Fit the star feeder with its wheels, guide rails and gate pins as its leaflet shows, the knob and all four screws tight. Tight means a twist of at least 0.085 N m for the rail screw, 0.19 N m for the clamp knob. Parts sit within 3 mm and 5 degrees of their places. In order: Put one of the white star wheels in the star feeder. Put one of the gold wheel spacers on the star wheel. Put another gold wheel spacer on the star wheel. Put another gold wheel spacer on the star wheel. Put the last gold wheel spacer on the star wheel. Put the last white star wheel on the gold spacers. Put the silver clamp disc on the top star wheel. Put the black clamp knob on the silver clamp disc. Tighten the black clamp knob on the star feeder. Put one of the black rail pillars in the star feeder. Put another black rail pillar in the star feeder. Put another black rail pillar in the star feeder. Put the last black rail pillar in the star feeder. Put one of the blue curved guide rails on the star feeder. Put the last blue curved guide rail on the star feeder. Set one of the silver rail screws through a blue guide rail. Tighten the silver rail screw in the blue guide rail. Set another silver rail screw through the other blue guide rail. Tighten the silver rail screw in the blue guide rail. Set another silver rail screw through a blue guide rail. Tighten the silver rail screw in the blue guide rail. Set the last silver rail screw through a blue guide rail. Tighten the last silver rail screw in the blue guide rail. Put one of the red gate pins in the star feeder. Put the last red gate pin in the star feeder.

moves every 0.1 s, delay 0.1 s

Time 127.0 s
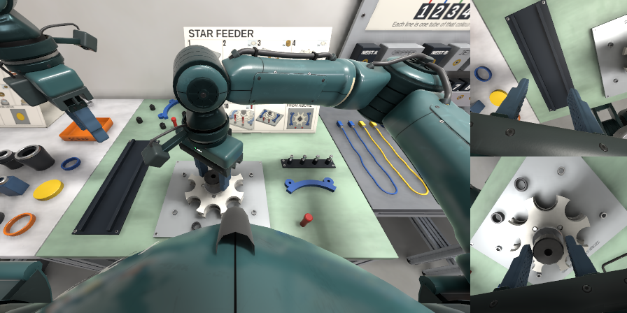C549 R489579302500600500413500550048e562533313 L427557317500600500583500444057e373527270 E500549

R500500500501444500500e499502500
R500500500501443500500
R500500500501444500500
R500500500501443500500
R500500500501443500500e499501500
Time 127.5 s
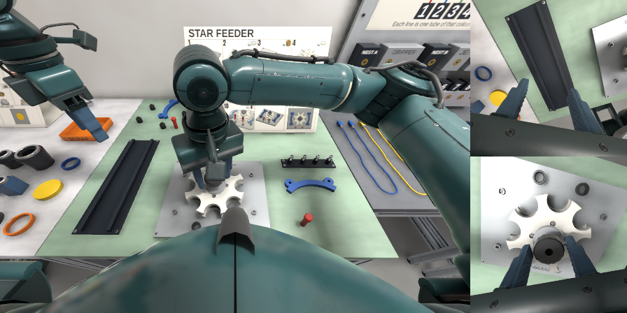C549 R490579302500600500415500447048e562536314 L427557317500600500583500444057e373527270 E500549

R500500500501447500481
R500500500501468500500
hold
hold
R501500501500500500500
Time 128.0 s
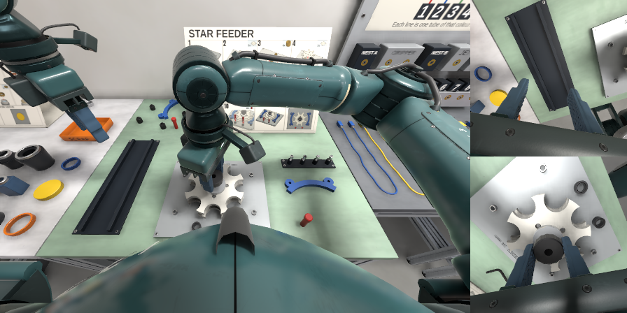C549 R489579302500600500462500407038e562537314 L427557317500600500583500444057e373527270 E500549

hold
hold
R501500501500524500500
R501500501499549500500
R501500501499558500500
R500500501499558500500e502495500
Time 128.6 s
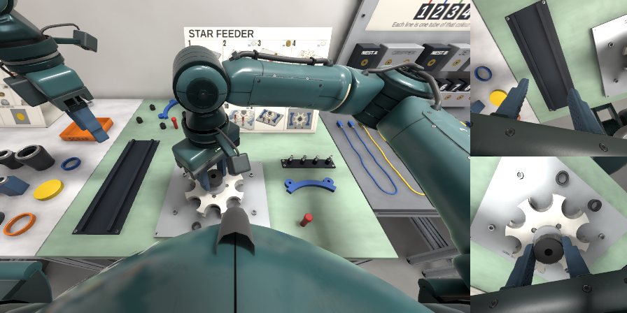C549 R489579302500600500425500434038e562536314 L427557317500600500583500444057e373527270 E500549

R500500501499557500500
R500500501499557500500
R500500501499558501500
R500500500499559501500e501493499
R500500501499558500500
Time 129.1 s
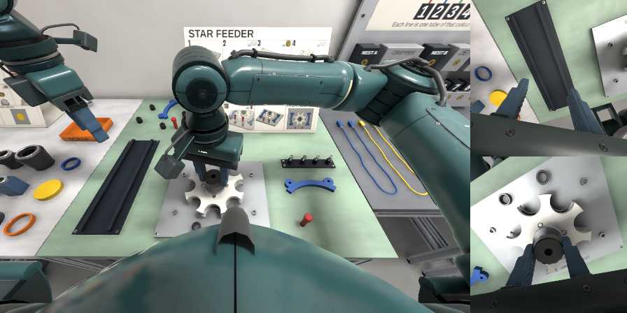C549 R490579302500600500407500536038e562534314 L427557317500600500583500444057e373527270 E500549

R500500501499557500500
R500500501499557500500
R500500501499557500500
R500500501499557500500
R500500501499557501500
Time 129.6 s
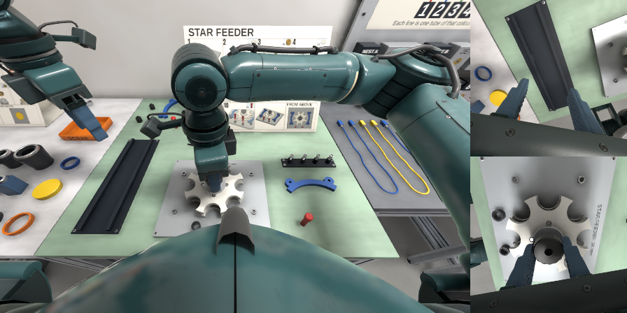C549 R490579302501600501489499599038e562531313 L427556317500600500583500444057e374527271 E500549

R500500501498557501500e501492499
R500500501498557501500
R500500501499557501500
R500500501499556501500
R500500501499556501500
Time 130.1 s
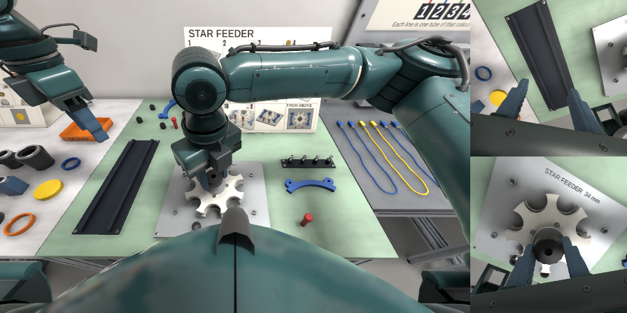C549 R490579302501600501583499555038e563528313 L427557317500600500583500444057e373527270 E500549

R500500501499557501500
R500500501499558501500e501490498
R500500501499558501500
R500500501499557501500
R500500501500552501510
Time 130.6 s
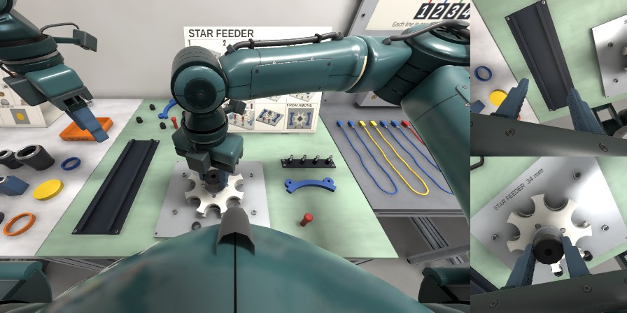C549 R489579302501600500587499452038e563524312 L427557317500600500583500444057e373527270 E500549

R500500501500533500500
hold
hold
R500500500500496500500
R500500500500476500500
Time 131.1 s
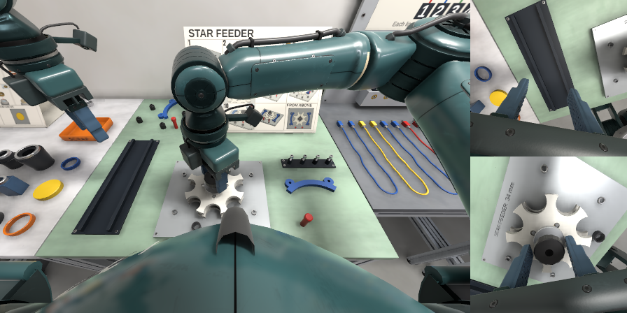C549 R489579302500600500562500422048e563522312 L427557317500600500583500444057e373527270 E500549

R500500500501454500500
R500500500501445500500e500505501
R500500500501443500500
R500500500501443500500
R500500500500443500500
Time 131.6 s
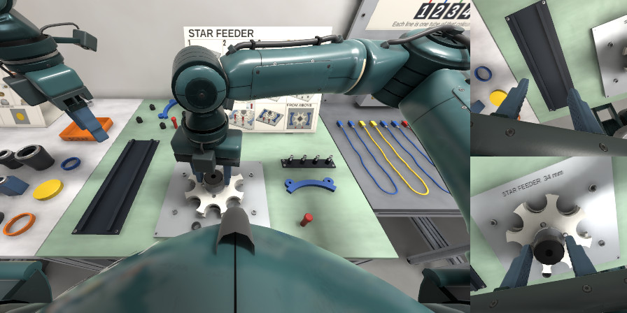C549 R489579302500600500600500500048e563525312 L427557317500600500583500444057e373527270 E500549

R500500500500443500500
R500500500501443500500e501505501
R500501500501443500500
R500500500501443500500
R500500500501444500500
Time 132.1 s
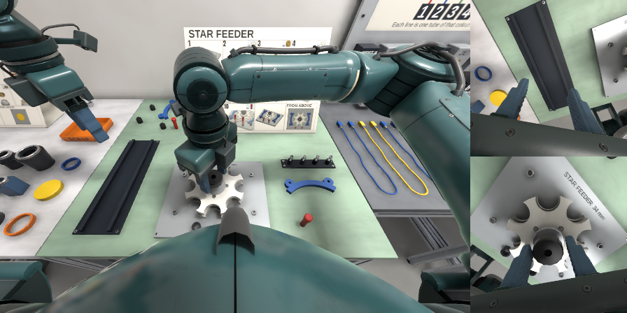C549 R489580302500600500546500589048e563530313 L427557317500600500583500444057e373527270 E500549

R500500500501443500500e498502500
R500500500501443500500
R500500500501443500500
R500500500501443500500
R500500500501442500500
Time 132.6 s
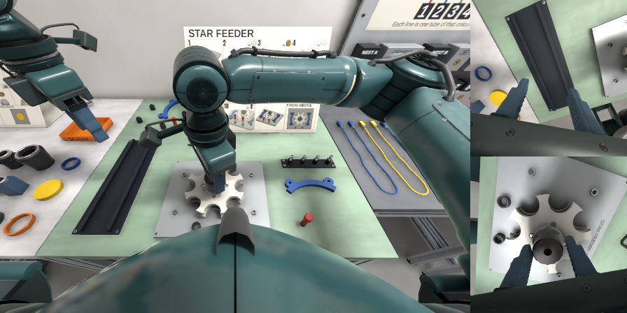C549 R490579302500600500443501582048e563532313 L427557317500600500583500444057e373527270 E500549

R500500500501443500500
R500500500501443500500e499501500
R500500500501443500500
R500500500501444500500
R500500500501443500500
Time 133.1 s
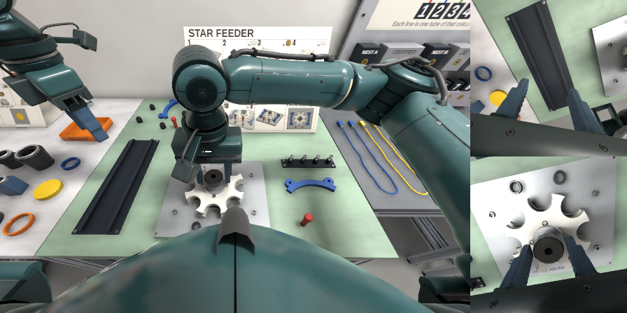C549 R490579302501600500401501487048e562534314 L427557317500600500583500444057e373527270 E500549

R500500500501443500500
R500500500501443500500e500500500
R500500500501447500482
R500500500500467500500
hold
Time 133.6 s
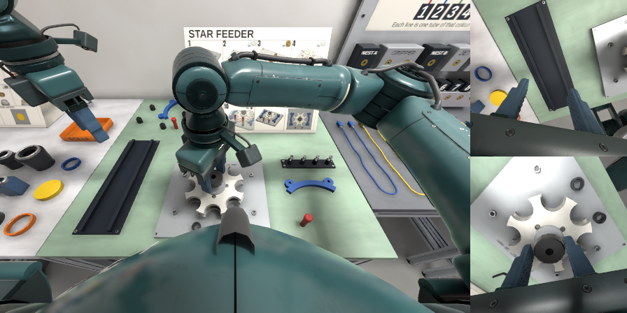C549 R489580302501600500459500409041e562536314 L427557317500600500583500444057e373527270 E500549

R501500501500499500500
hold
hold
R501500501500525500500
R501500501499549500500
R501500501499557500500
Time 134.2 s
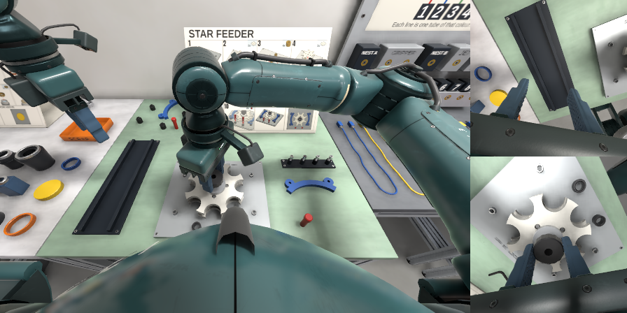C549 R489580302500600500450500414039e562537314 L427557317500600500583500444057e373527270 E500549

R501500501499558500500
R500500500499558501500e503496500
R500500500499558501500
R500500500499558501500
R500500500499558501500e502494499
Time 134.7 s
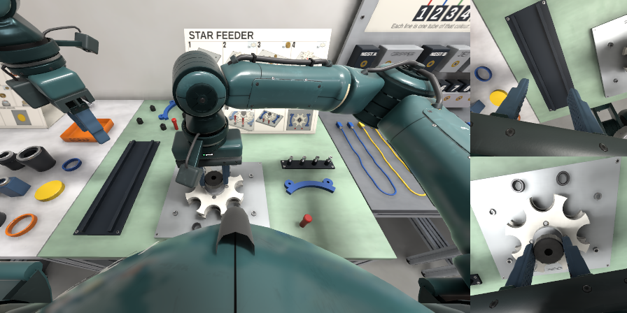C549 R490581302501600501400501504039e562536314 L427558317500600500583500444057e373527270 E500549

R500500500499558501500
R500500500499558501500
R500500500499557501500
R500500501499556501500
R500500501499557501500
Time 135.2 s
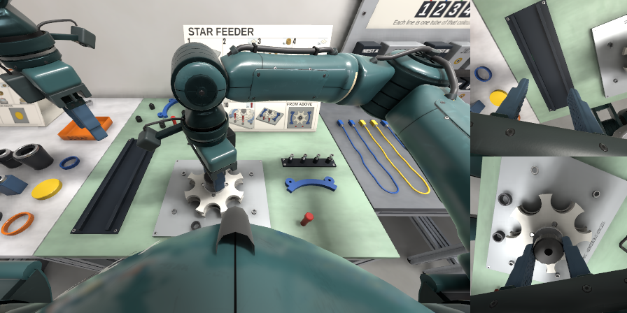C549 R490578302501600500458500591039e562531313 L427556317500600500583500444057e374527271 E500549

R500500501499557500500
R500500501499558500500e501494500
R500500501498558500500
R499501501498557501500e501493499
R499501501499557501500
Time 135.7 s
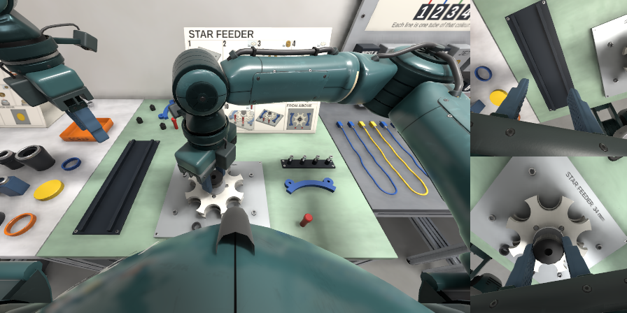C549 R490580302501600501561499579039e563530313 L427557317500600500583500444057e373527270 E500549

R500500501499558501500
R500501501499557501500
R500501501499558501500
R500501501499556501500e503493499
R500501501499557501500
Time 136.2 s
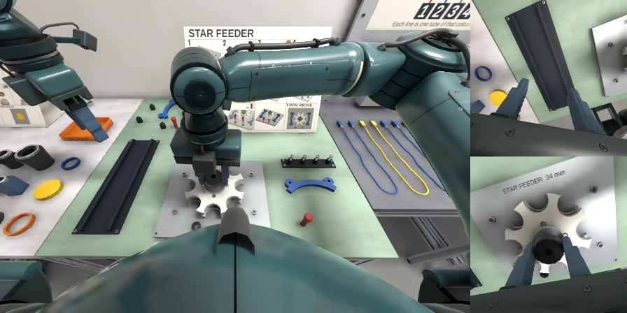C549 R490579302501600500598499482039e562526313 L427557317500600500583500444057e373527270 E500549

R500501501499554501510
R500501501500533501509
R500500501500511501500
R500499500500502500500
R500500500500496500500
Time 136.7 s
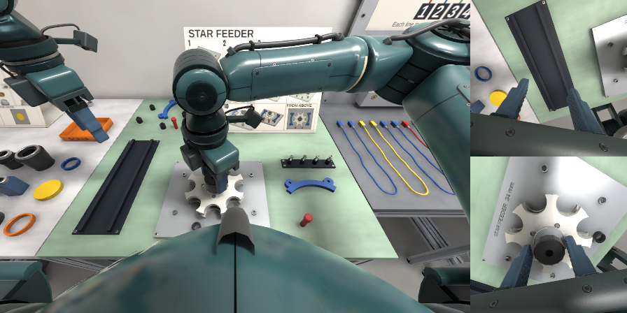C549 R489580302500600500562500421048e563523312 L427557317500600500583500444057e373527270 E500549

R500500500500476500500
R500500500501456500500e501505501
R500500500501448500500
R500500500501445500500
R500500500501445500500
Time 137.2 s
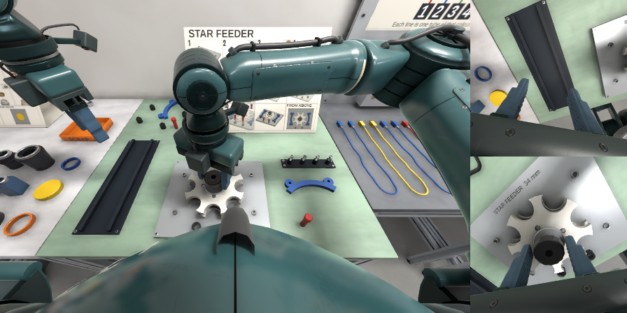C549 R490580302500600500594500465048e563525313 L427557317500600500583500444057e373527270 E500549

R500500500501445500500e499503500
R500500500501445500500
R500500500501445499500
R500500500501446499500
R500500500501446500500
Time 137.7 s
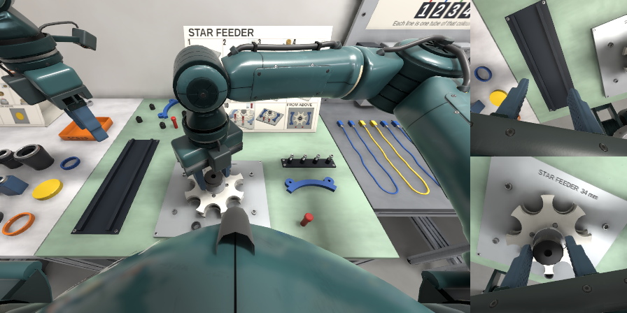C549 R490579302500600500577500564048e563528313 L427556317500600500583500444057e373527270 E500549

R500500500501446500500
R500500500500445500500e499502500
R500500500500445500500
R500500500501445500500
R500500500501446500500
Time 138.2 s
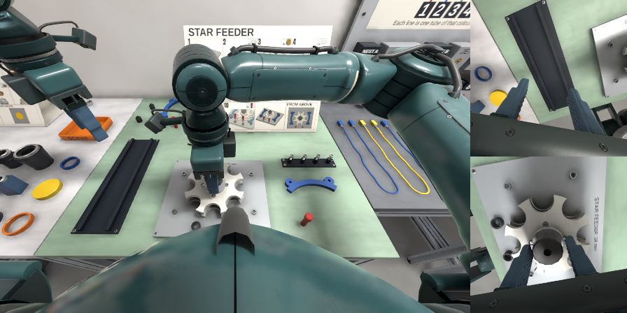C549 R489579302500600499483501599048e563531313 L427556317500600500583500444057e374527270 E500549

R500500500501446500500
R500500500501445500500e499501500
R500500500501446500500
R500500500501445500500
R500500500501449500482
